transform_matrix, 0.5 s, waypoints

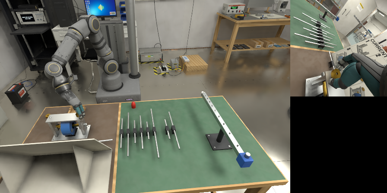R 443 -107 134, 0 0 -100, 77 64 0, 35, tips 13 15 104, 18 63 105, 3 63 105. Base. Camera 1022 159 637, -80 5 -60, 9 100 -2
matrix: -0.636 0.771 0.000 0.443 0.771 0.636 -0.004 -0.107 -0.003 -0.002 -1.000 0.134; gripper: 0.035; thumb: 0.013 0.015 0.104; index: 0.018 0.063 0.105; middle: 0.003 0.063 0.105
base: 0.000 0.000 0.000

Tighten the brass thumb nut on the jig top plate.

matrix: -0.996 0.088 0.002 0.443 0.088 0.996 0.002 -0.109 -0.002 0.002 -1.000 0.134; gripper: 0.021; thumb: 0.013 0.022 0.104; index: 0.018 0.056 0.105; middle: 0.003 0.055 0.105
